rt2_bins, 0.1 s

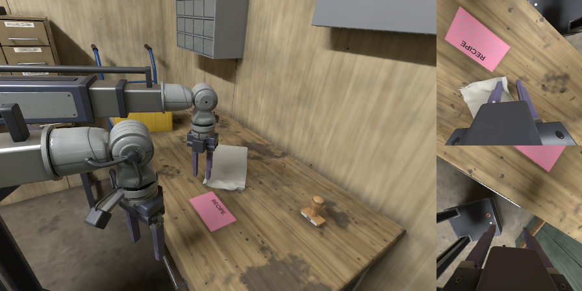R 475 125 940, 0 0 -100, 94 -34 0, 60. L 510 391 940, 0 0 -100, -100 4 0, 30. Camera 665 -145 1356, -17 85 -49, 97 23 6

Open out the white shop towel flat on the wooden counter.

0 128 128 127 128 128 128 64 128 128 126 128 128 128 160
